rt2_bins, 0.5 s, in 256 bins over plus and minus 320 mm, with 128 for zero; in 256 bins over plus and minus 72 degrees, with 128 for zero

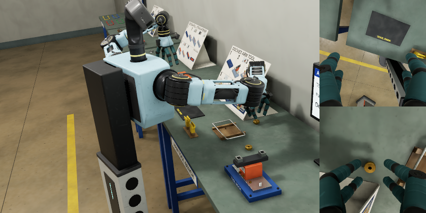R 564 -126 63, 0 0 -100, -100 6 0, 39, tips 19 -28 131, 19 27 131, -19 28 131, -19 -27 131. L 381 328 280, 0 0 -100, 0 -100 0, 112, tips 19 66 131, 19 -66 131, -19 -66 131, -19 66 131. Base. Camera -547 -1203 807, 44 80 -40, 84 -53 -12

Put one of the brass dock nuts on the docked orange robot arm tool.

0 130 132 119 129 128 110 167 128 128 128 128 128 128 128 128 128 128 128 128 128 128 128 128 128 128 0 128 128 128 128 128 128 128 128 128 128 128 128 128 128 128
